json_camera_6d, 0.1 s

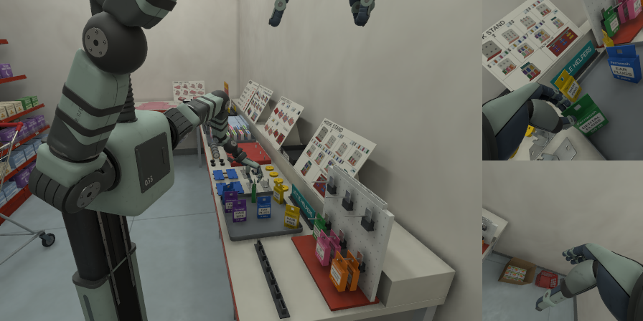R 90 -170 335, 0 93 38, 96 10 -26, 81, tips 13 -10 103, 18 89 104, 3 89 105, -11 90 102. L 65 97 1358, 12 98 14, -99 10 11, 18, tips 13 -24 105, 20 -55 106, 5 -54 105, -8 -34 55. Base. Camera 1523, 0 -93 -38
{"right": {"position": [0.090, -0.170, 0.335], "rotation": [0.281, -0.363, 0.889, 0.960, 0.105, -0.260], "gripper": 0.081, "thumb": [0.013, -0.010, 0.103], "index": [0.018, 0.089, 0.104], "middle": [0.003, 0.089, 0.105], "ring": [-0.011, 0.090, 0.102]}, "left": {"position": [0.065, 0.097, 1.358], "rotation": [-0.092, 0.152, -0.984, -0.989, 0.105, 0.109], "gripper": 0.018, "thumb": [0.013, -0.024, 0.105], "index": [0.020, -0.055, 0.106], "middle": [0.005, -0.054, 0.105], "ring": [-0.008, -0.034, 0.055]}, "base": [0.000, 0.000, 0.000]}

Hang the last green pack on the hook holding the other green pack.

{"right": {"position": [0.090, -0.171, 0.335], "rotation": [0.281, -0.364, 0.888, 0.960, 0.105, -0.261], "gripper": 0.081, "thumb": [0.013, -0.010, 0.103], "index": [0.018, 0.089, 0.104], "middle": [0.003, 0.089, 0.105], "ring": [-0.011, 0.090, 0.102]}, "left": {"position": [0.065, 0.097, 1.358], "rotation": [-0.092, 0.152, -0.984, -0.989, 0.105, 0.108], "gripper": 0.011, "thumb": [0.013, -0.029, 0.105], "index": [0.020, -0.050, 0.106], "middle": [0.005, -0.051, 0.105], "ring": [-0.008, -0.033, 0.055]}, "base": [0.000, 0.000, 0.000]}
